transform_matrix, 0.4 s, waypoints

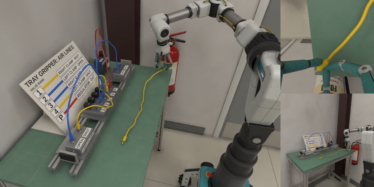R 483 -381 63, -7 -30 -95, 88 -46 8, 5, tips 0 -17 197, -1 3 196, -7 2 199. Camera 330 738 740, 21 -76 -62, -96 -27 1
matrix: 0.466 0.882 -0.068 0.483 0.834 -0.464 -0.298 -0.381 -0.294 0.082 -0.952 0.063; gripper: 0.005; thumb: 0.000 -0.017 0.197; index: -0.001 0.003 0.196; middle: -0.007 0.002 0.199

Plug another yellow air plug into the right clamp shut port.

matrix: 0.826 0.505 0.252 0.558 0.563 -0.768 -0.305 -0.328 0.039 0.393 -0.919 0.146; gripper: 0.021; thumb: 0.000 0.001 0.191; index: -0.021 -0.012 0.185; middle: 0.022 -0.013 0.185
